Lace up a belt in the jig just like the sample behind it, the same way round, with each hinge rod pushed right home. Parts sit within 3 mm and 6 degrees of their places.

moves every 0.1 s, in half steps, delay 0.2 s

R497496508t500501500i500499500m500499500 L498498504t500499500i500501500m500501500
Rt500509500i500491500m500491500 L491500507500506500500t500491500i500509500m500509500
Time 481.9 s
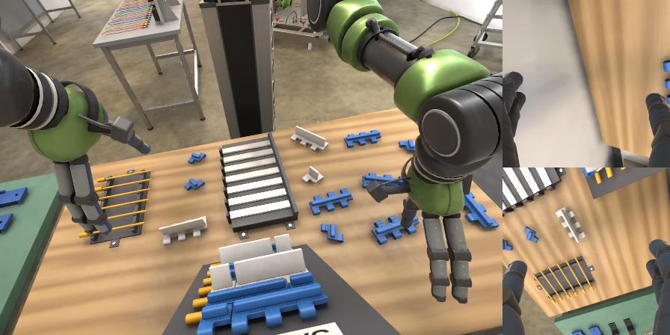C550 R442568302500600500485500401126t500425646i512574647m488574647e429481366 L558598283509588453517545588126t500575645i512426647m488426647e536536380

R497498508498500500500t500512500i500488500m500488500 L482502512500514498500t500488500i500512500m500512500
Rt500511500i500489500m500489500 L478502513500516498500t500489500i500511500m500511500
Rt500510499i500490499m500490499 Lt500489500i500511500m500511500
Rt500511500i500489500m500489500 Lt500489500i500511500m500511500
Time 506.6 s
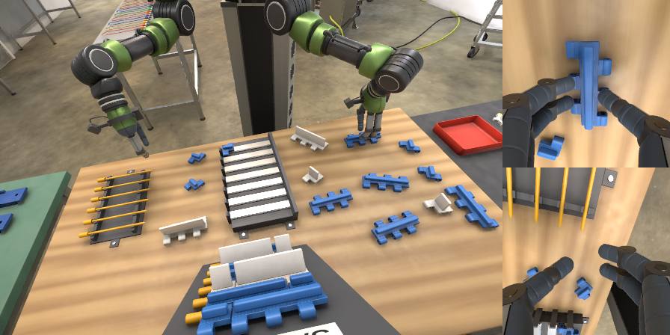C550 R407614369496600508455491589027t500478645i512521646m488521646e431560461 L577634392500600491495509600022t500520645i512481647m488481647e519557439

Lt500496500i500505500m500506500
Lt500496501i500505500m500506500
Lt500496500i500505500m500505500
L500502504t500501500i500501500m500505500
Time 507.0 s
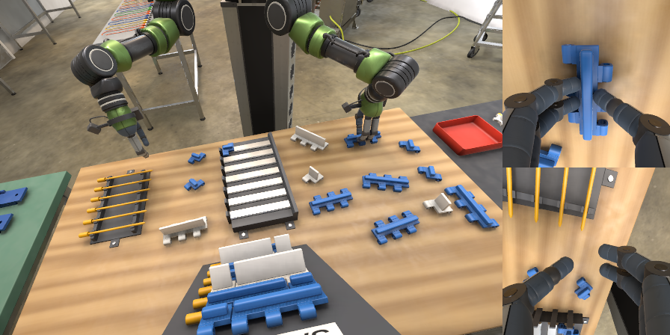C550 R407614369496600508455491589027t500478645i512521646m488521646e431560461 L576637392501600491495509599011t500515645i512487647m488488647e519557438

L498492502500506500500t500498499i500502499m500501499
L498478500500514500500t500490496i500508497m500507497
L491464491500526500500t500482492i500513494m500511494
L486456479500538500500t500478489i500516492m500516492
L475458464500546500500t500480490i500516493
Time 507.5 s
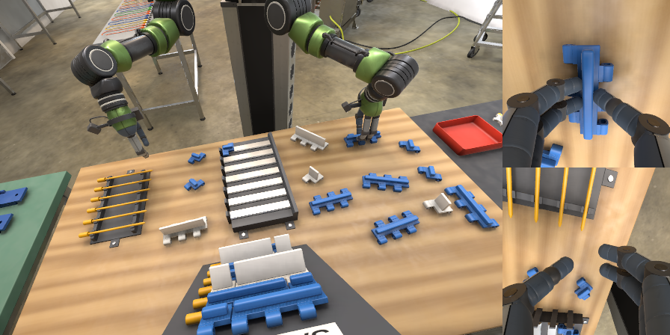C550 R407614369496600508455491589027t500478645i512521646m488521646e431560461 L576636392500600491498509600009t500515645i512488647m488490647e519557439

L466462452500550500500
L460468445500550500500
L455476441498550500500
L453482441498550500500
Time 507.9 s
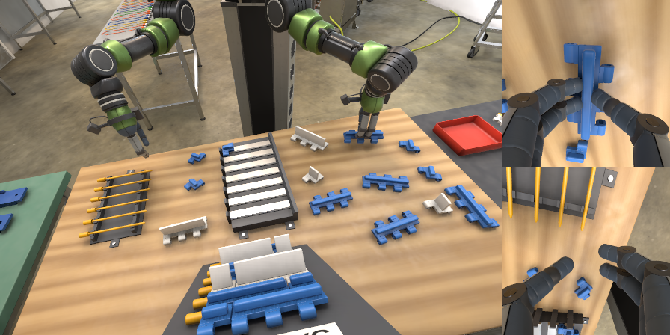C550 R407614369496600508455491589027t500478645i512521646m488521646e431560461 L572629386498600492523508597006t500513645i512489646m488490646e521557443

L451486442498550502500
L450488446500550502500
L448490448500552502500
L446492454500552500500
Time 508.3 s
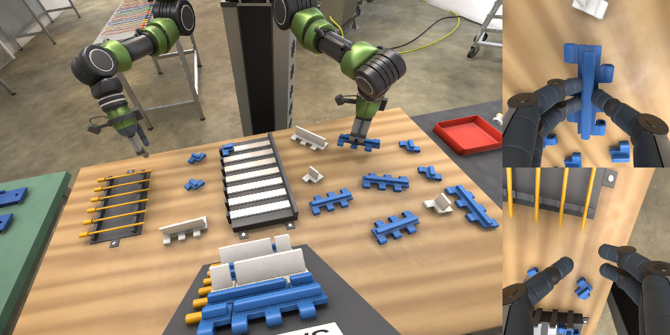C550 R407614369496600508455491589027t500478645i512521646m488521646e431560461 L565626377497600492546508588006t500513645i512489646m488490646e525557444

L448492456498552500500
L449492460498550500500
L447490462498550502500
L447490468500550502500
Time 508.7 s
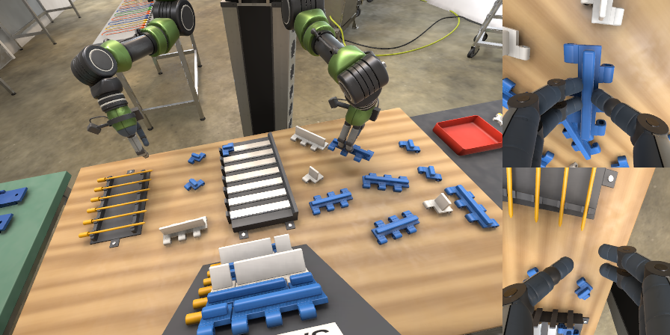C550 R407614369496600508455491589027t500478645i512521646m488521646e431560461 L556625368494600494572508569006t500513645i512489646m488490646e531558443

L448492472500550502500
L448492476500552500500
L446492478498552500500
L445492484498552500500
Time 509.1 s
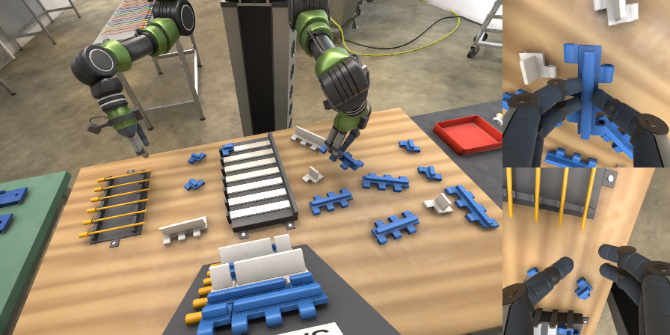C550 R407614369496600508455491589027t500478645i512521646m488521646e431560461 L548624363493600496588508547006t500513645i512489646m488490646e534558442

L445492486498550502500
L445492492500550502500
L445492494500550502500
L446492498500550500500
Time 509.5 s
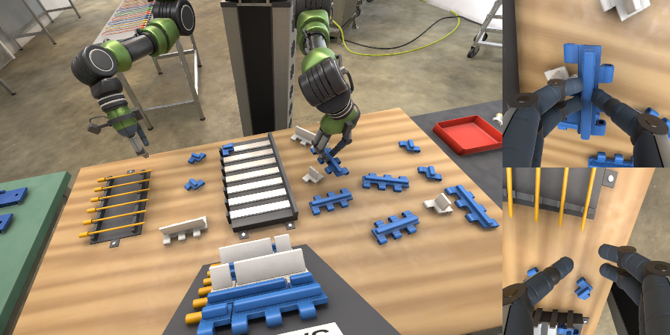C550 R407614369496600508455491589027t500478645i512521646m488521646e431560462 L539623360492600498598508520006t500513645i512489646m488490646e537558443

L446492502500550500500
L446492506500552500500
L445492510498552502500
L443492512498552502500
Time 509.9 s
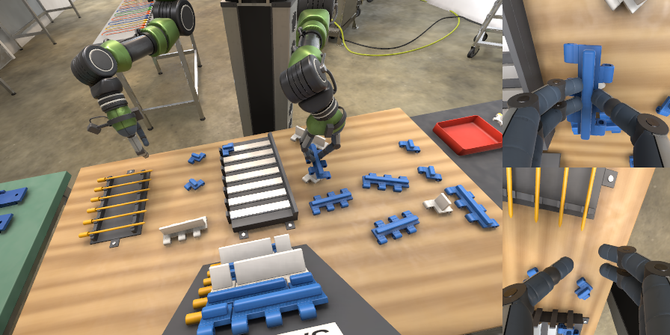C550 R407614369496600508455491589027t500478645i512521646m488521646e431560461 L531622359492600501600508496006t500513645i512489646m488490646e539558443

L443492516500550502500
L443492520500550500500
L444492524500550500500
L444492528500550502500
